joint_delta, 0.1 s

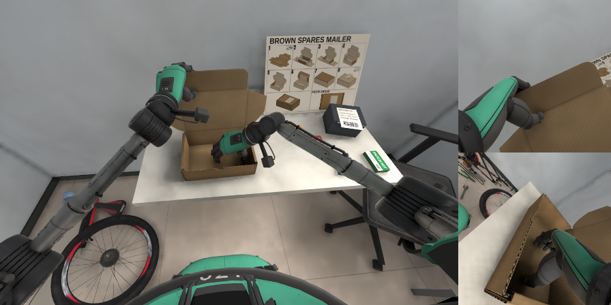R joints 41 35 -53 96 70 -59 -52, 470 -45 18, 18 1 -98, 4 100 2, 72, tips 14 2 124, 21 89 125, 4 89 125, -12 89 122, -28 91 108. L joints 28 29 -38 117 -20 -43 65, 585 57 245, 74 -28 -62, -65 -2 -76, 29, tips 15 -24 124, 21 -68 125, 4 -67 125, -12 -68 122, -27 -69 109. Torso joints 270. Base. Head -5 48. Camera 116 -7 535, 59 -6 -80, -9 -100 1

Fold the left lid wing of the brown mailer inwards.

R495497499483508507481485t502505500i501500500m500500500r500500500l500500500 L387412598434228752626491t501492499i500504499m500500500r500505500l500505500 B500500500
